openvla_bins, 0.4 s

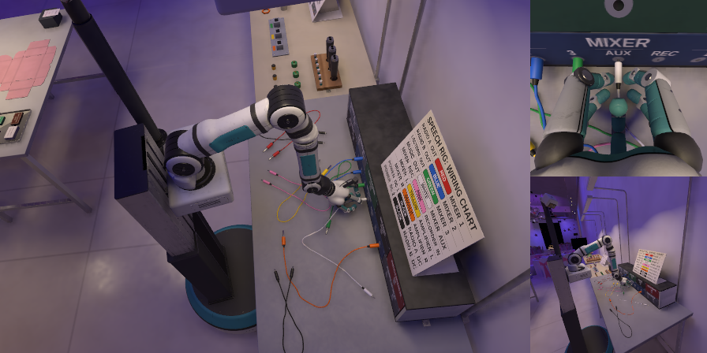R 357 96 1473, 76 31 57, -49 86 18, 29, tips 0 -25 147, 24 -8 147, 13 19 147, 12 -17 93, -22 -7 147. Base. Camera 2225, -13 -53 -84

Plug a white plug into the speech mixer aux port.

128 129 130 128 128 128 47 128 128 128 128 128 128 128 128 128 128 128 128 128 128 128 128 128 128
